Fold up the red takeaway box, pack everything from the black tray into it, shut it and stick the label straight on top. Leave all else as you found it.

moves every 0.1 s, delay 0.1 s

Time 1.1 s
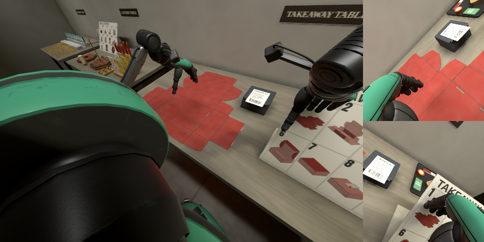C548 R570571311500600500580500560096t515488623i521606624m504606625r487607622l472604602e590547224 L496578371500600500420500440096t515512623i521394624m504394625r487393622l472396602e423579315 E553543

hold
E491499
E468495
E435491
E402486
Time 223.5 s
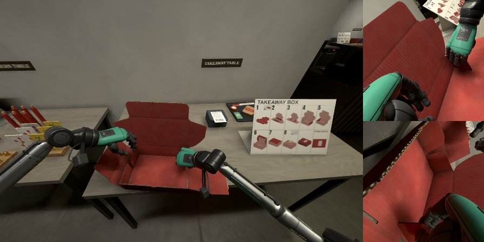C539 R505635339510585551402499520000t515541624i520553625m504552625r488550622l472550609e586600256 L445602334518597515424524440017t515469624i521437625m504437625r487437622l472435609e384577239 E495535

L465493502501509497500t500505500i500495500m500496500r500495500l500495500
L463500502501509498500t500503500i500498500m500498500r500498500l500498500
L462502501501509498500t500505500i500495500m500495500r500495500l500495500
L461502501501509497500t500502500i500498500m500497500r500498500l500498500
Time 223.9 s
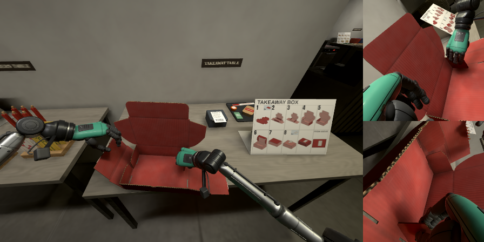C539 R505635339510585551402499520000t515541624i520553625m504552625r487550622l472550609e586600256 L429599334525596514417528452025t515474624i521433625m504433625r487432622l472431609e382575238 E495535

R504508503 L461503501501509497500t500505500i500495500m500494500r500495500l500494500
R504507503497501499500 L463504502501509497500t500502500i500498500m500498500r500498500l500498500
R504506503 L468508502501509497500t500506500i500495500m500495500r500495500l500495500
R503505504497501500500 L475513502501508497500t500503500i500498500m500498500r500498500l500498500
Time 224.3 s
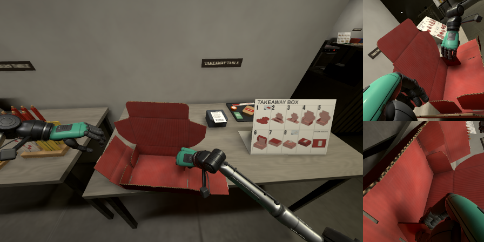C539 R506635339510586550402500521000t515541624i520553626m504552625r487550621l472550609e586599256 L413600334532594513413534464034t515477624i521429625m504428625r487428622l472426609e383575242 E495535

R503503503497501500500 L485520502501507497500t500505500i500495500m500495500r500495500l500495500
R503502503 L494525502501507497500t500502500i500498500m500498500r500498500l500498500
R502501503498500500500 L497527503501507497500t500504500i500495500m500496500r500495500l500496500
R502499502497500500500 L498526503501506496500i500498500m500498500r500498500
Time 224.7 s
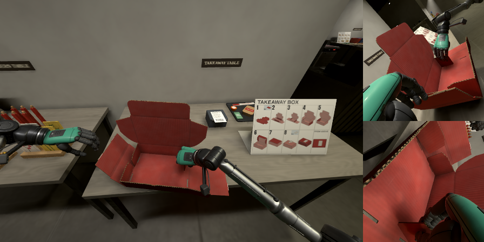C539 R506635340510588547402500521000t515541624i520554626m504552625r487549621l473550609e586599257 L407609334538592511412540475043t515482624i521424625m504424625r487424622l472422610e387578248 E495535

R501498502 L499521502500505497500t500503500i500497500m500497500r500497500l500497500
R501498502498501500500 L499515502500503498500
Rt503537479i499475486l500499500 L500507501
hold
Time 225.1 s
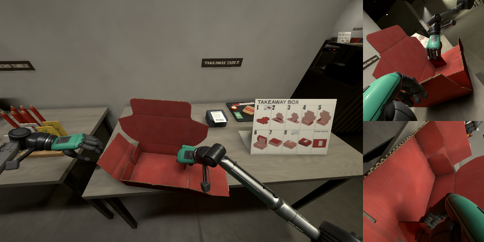C539 R507634340510589544402501521000t516541624i520554626m504552625r488549621l473550609e585598258 L407616335543590509412544481048t514485624i521421625m504421625r487421622l472419610e390579252 E495535

hold
hold
hold
L499500500500501500500
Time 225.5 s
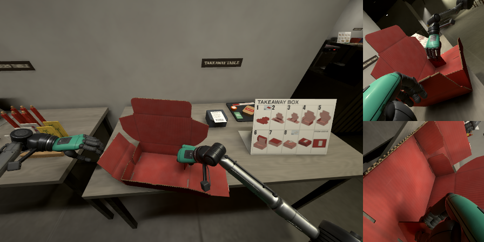C539 R507634340510589544402501522000t516541624i520554625m504552625r488549621l473549609e585598258 L407617335543590509412544481049t514485624i521421625m504421625r487421622l472419610e390579252 E495535

R500500498
R500500497 L501500500500500500500
hold
hold
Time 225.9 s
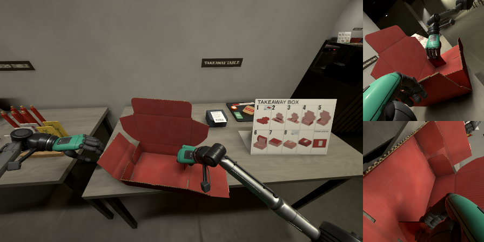C539 R507634340510589544402501522000t516541624i520554625m504551625r488549621l473549609e585599258 L407617335543590508412544482049t514485624i521421625m504421625r487421622l472419610e390579253 E495535

hold
L503499500500501499500t501501500i500499500r500499500l500499500
L506497500t501502500i500498500m500499500r500498500l500498500
R500500500 L511496501501502498500
Rr501494497l500499500 L514496501501503497500t500502500m500498500
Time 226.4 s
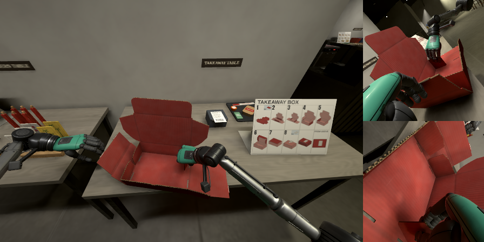C539 R507634340510589544402501522000t516541624i520554625m504551625r488549621l473549609e585599258 L409616335544589508412545483051t515486624i521420625m504420625r487419622l472417610e391580253 E495535

L516496501501503497500
L516496501500504497500
L515496501500504497500
L515496501500504497500
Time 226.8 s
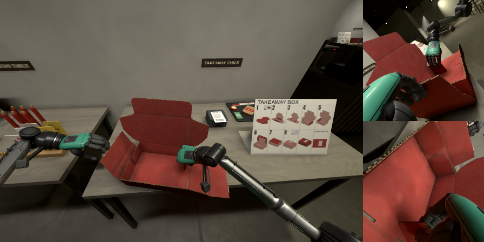C539 R507634340510589544402501522000t516541624i520554625m504551625r487549621l473548609e585599258 L415615335548587507414549487053t515487624i521419625m504419625r487419622l472417610e392581254 E495535

L515496500500504497500
L515496500500505497500
L515496500501505497500
L516496501501504497500
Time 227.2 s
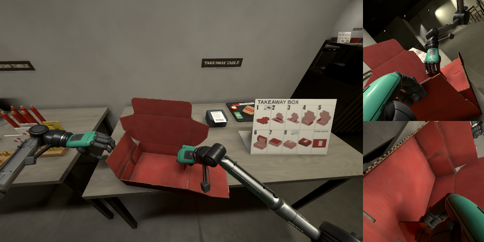C539 R507634340510589544402501522000t516541624i520554625m504551625r487549621l473548609e585599258 L422613335553585503415553494053t515487624i521419625m504419625r487419622l472417610e395582257 E495535

L516497501500505497500
Rt502537479i498474486 L516498501500505497500
L516499501500505497500
L515500501500505497500
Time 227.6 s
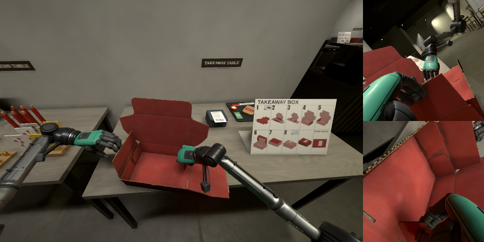C539 R507634340510589544402501522000t516541624i521554625m504551625r487548621l473548609e585599258 L428612336556583500417556499053t515487624i521419625m504419625r487419622l472417610e397583259 E495535

L512500500500504498500
L509500500500503499500
hold
Li500499500
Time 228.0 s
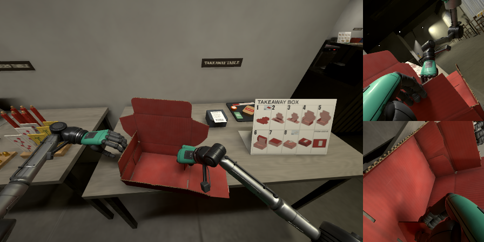C539 R507634340510589544402501522000t516541624i521553625m504551625r487548621l473548609e585599258 L434611336559581496419559505053t515487624i521420625m504419625r487419622l472417610e400584262 E495535

hold
hold
R500502499501500500500
R500504499502500500500
R500505499502500500500
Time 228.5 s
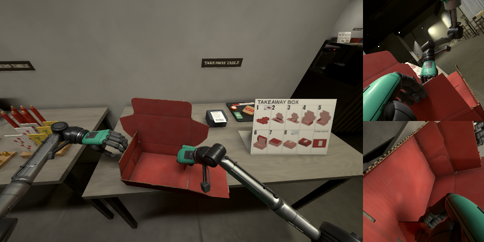C539 R506634340510589544402501522000t516541624i521554625m504551625r487548621l473548609e585599258 L434612336559581496419559505053t515488624i521419625m504419625r487419622l472417610e400584262 E495535

R500505500503499500500
R501506500
R501508500502500499500 Lt500501500i500499500m500499500r501499500l500499500
R501510500502500499500 L503500501500501500500i500498500
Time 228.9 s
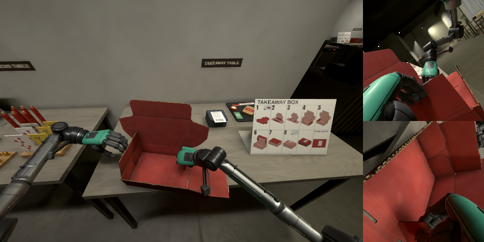C539 R506635340510587548402499521000t516541624i521554625m504551625r487548620l473548609e586599256 L434611336559581497419559505054t515488624i521419625m504419625r487419622l472417610e400584262 E495535

R502511499 L505501502500502499500t500502500i500497500m500498500r500497500l500497500
R502511500500500500500 L507501504500503499500t500502500i500496500m500498500
Rt506539476i498477488m500490494r501496499 L508501505499504499500t500502500i500495500m500498500
R502511500 L510502504499505500500t500503500i500494500m500498500r500498500l501499500
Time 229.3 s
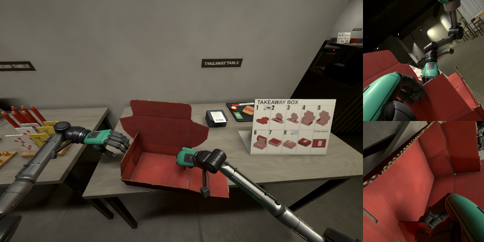C539 R506635340510585551402498521000t515541624i521554625m504551625r487548621l473548609e586599255 L436612337560580495420560507057t515489624i521418625m504417625r487416622l472413610e402584265 E495535

L510502504500504500500m500498500
L509504503t500504500i500493500m500497500r500496500l501498500
L508506502500501500500t500502500r500498500
L508508501t500504500i500492500m500496500r500496500l500496499
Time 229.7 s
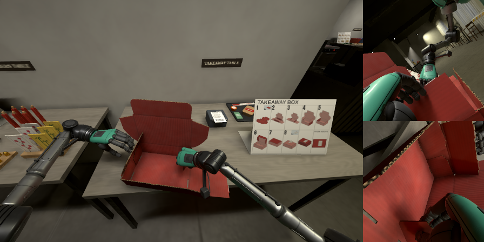C539 R506635340509585551402498521000t515542623i520555626m501551624r487549621l473548609e586599255 L440612337560580492421560511063t515492624i521414625m504415625r487414622l473412609e404583267 E495535

L508508500t500502500l500498499
L507508500500500499500t500504500i499493500m500496500r500496500l500497499
L507508500l500498499
L507509500499500498500l500498499
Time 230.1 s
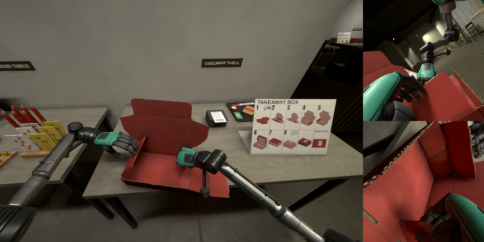C539 R506635340509585551402498521000t515542623i520555626m501551624r487549622l473548609e586599255 L443616337561579491422561512073t515496624i521407626m504410625r487409622l473408608e406585267 E495535

L507509500l500499500
L506509500500500499500t500501500i500502500m500498500
L506509500500500500500t500499500i501502500m500499500l499498499
L506509500501500506500t500499500i501505500m501500500e496500496
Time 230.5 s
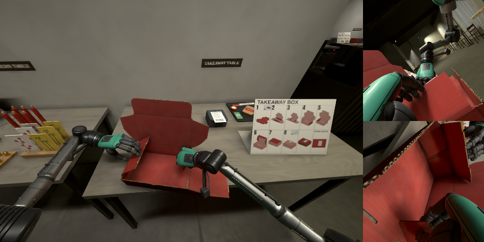C539 R506635340509585551402498521000t515542623i520555626m501551624r487549622l473548609e586599255 L446619336563577491423563511075t515498624i520405625m504409625r487409622l473407608e408586267 E495535

L506508500502500513500t500495500i500501500m500502500r500502500l500501501
L506508500502500517500t501486500i500505501m500505500
L505508500502500517500t501479499i500509501m500508500r500503500l500502501
L504509501502500516500t501475497i500513500m501511500
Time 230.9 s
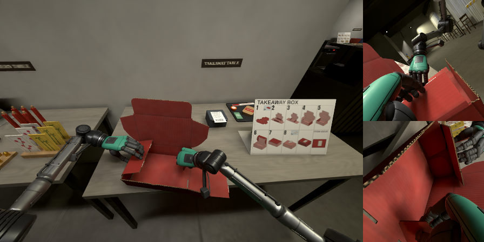C539 R506635340509585551402498521000t515542623i520555626m501551624r487549622l473548609e586599255 L447623336550586493414550513069t515492624i521408626m503409625r487410622l472408608e405586265 E495535

L504510501502500514500t501488499i500505500m501507500r500505500l500503500
L505508501501500511500t500497500i500500499r500507500l500506500
L506507500500500508500t500501500m500502500
Lt500502501i500497500
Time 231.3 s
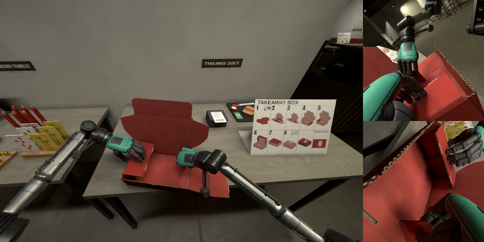C539 R506635340509585551402498521000t515542623i520555626m501551624r487549622l473548609e587599255 L448626336529596496405529514054t515485624i521416626m504416624r487416622l473415609e403585264 E495535

Lt500501500i500497500m500499501
L501503501t500501500i500497500
Lt500501500
L501502501500500500500t500498500i500501500m500501501
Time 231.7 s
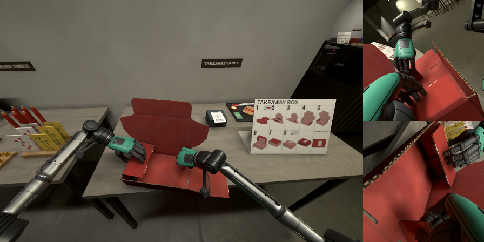C539 R506635340509585551402498521000t515542623i520555626m501551624r487549622l473548609e586599255 L448627336527596496405528514059t515488624i521412625m504417625r487418622l472416609e403585264 E495535

Lt500499500r500502500l500503500
Ll500502500
L501504502500500502500t501500500m499500500r500500499l500500501
L501506502500500505500t500501500i500501500m500499500r500497500l500496500
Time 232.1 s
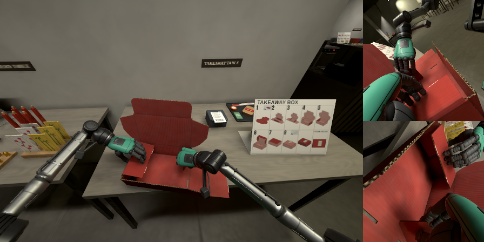C539 R506635340509585551402498521000t515542623i520555626m501551624r487549622l473548609e586599255 L448627336527596496405527514059t515489624i521413625m504417625r487419622l472418609e403586264 E495535

L501507501500500507500t500502500i500502500m500498500r500495500l501498500
L501507501501500508500t500501500i500503500m500500501r500497500l500498500
L500509501501500508500l500499500
L499510501500500508500t500497500i500503500m500500501r500503500l500502500
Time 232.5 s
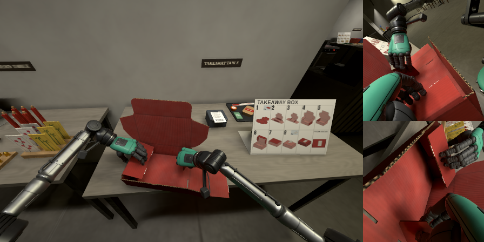C539 R506635340509585551402498521000t515542623i520555626m501551624r487549622l473548609e586599255 L448629336519598498403519514060t515490624i521415625m504415625r487415622l473415609e403585264 E495535

L499510501500500507500t500494500m500501500r500505500l500504500
Rr502494497 L498512501500500507500t500492500i500503500m500502500
L497515501500500507500
L496517501500500507500
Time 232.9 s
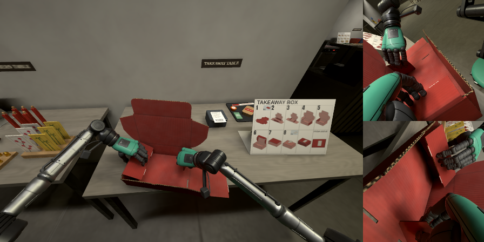C539 R506635340509585551402498521000t515542623i520555626m501551624r487549622l473548609e586599256 L448630337510599499402510514056t515487624i521416625m504414624r487419622l473418609e402585264 E495535

L495520501499500507500
L494522501499499506500
L492525501499499506500r500501500
L491527501
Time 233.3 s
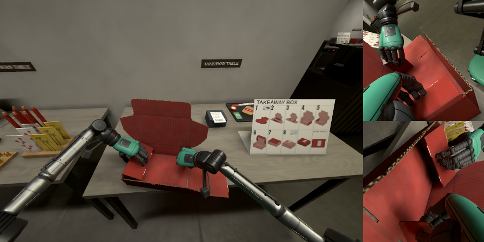C538 R506635340509585552402498521000t515542623i520555626m501552624r488549622l472548609e586599256 L447631337507600501401507515056t515485624i521415625m504413624r487419621l473418609e402585265 E495535

L492528501498499507500r500501500
L492528501r500501500
hold
R499502504499500500500 L499503504499500500500
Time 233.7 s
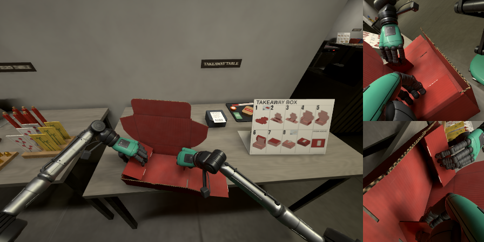C538 R506635341509585552402498521000t515542623i520554626m501552625r488549622l472549609e586599257 L446631338509600501402508515056t515483624i521412625m505411623r488417621l473418609e402585265 E495535

Lr500501501
R499503503 Lr500501500
Rr500496498 Lt500497499i499504500r500501500
hold
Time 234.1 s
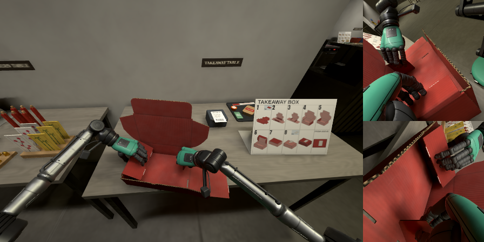C539 R506635340509586551402498521000t516543623i520555626m501551624r488548621l473548609e587599255 L447631337511599500402511516054t515484624i522415625m504413625r488418621l473418609e403585263 E495535

hold
Li500503500m500502500r500501500
R501505501 L499502500
R502506500499500499500 L499501499t500498500i500502500
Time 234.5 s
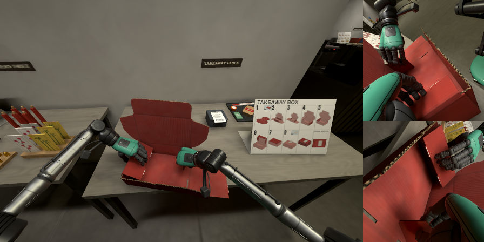C539 R506635340509586551402498521000t516543623i520555626m501551624r487549622l473548609e586599255 L447631337510600501402509515054t515484624i521415625m504414625r488419621l473418609e403585264 E495535

R502508499 L500499499499499500500t500499500i500501500m500501500
R501509499499500498500 L501498498498499499500t500501500i500499500m501500500r500499500
L502495498t501501500m500498500r500498500l500498500
L502493498499500500500t501500500m500499500r500499500l500499500
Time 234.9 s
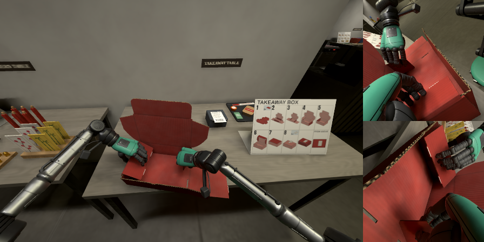C539 R506635340509585551402499520000t516543623i520555626m501551624r487548621l473548609e586599256 L447630336510599500402510514055t514485624i521415625m504414625r488419621l473418609e402585263 E495535

L501491500499500499500t501500500i500499500m500498500r500498500l500498500
L500490501t500501500i500497500m500497500r500497500l500497500
L499489501t500502500i500496500m500496500r500495500
L500490500i500497500r500497500l500498500
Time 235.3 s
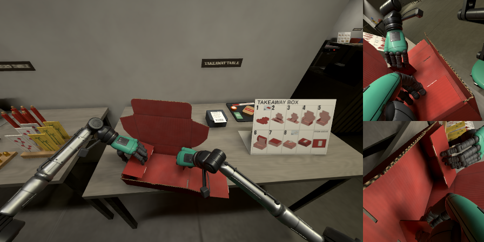C539 R506635340510585551402499520000t516543623i520555626m501551624r487548621l473548609e586599256 L448626336511599498402511514061t515488624i521412625m504411625r488416621l472415609e401584263 E495535

L501492500500500503500t500501500i500499500m500499500
L501494501501500506500t500499500i500503500m500501500r500501500l500501500
L502495501501500508500t500501500i500504500r500499500l500499500
Rt505537478r501495498 L502496501501500509500t500503500i500503500m500503500r500501500
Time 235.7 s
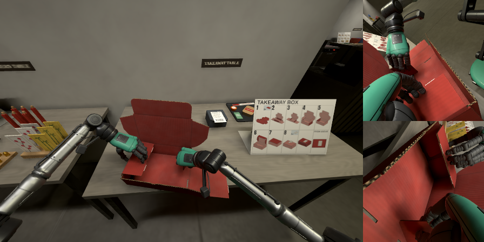C539 R506635340510585551402499520000t516543623i520555626m501551624r487548621l473548609e586599256 L448623336507600499401507514064t515489624i521411625m504409625r488414621l472414609e401583264 E495535

L502496500501500509500t500503500i500502500m500505500
L502496500501500508500t500497500i500503500m500503500r500503500l500503500
L504498500501500506500t500495500i500505500m500505500r500505500l500505500
L506499500500500504500i500505500m500505500r500505500
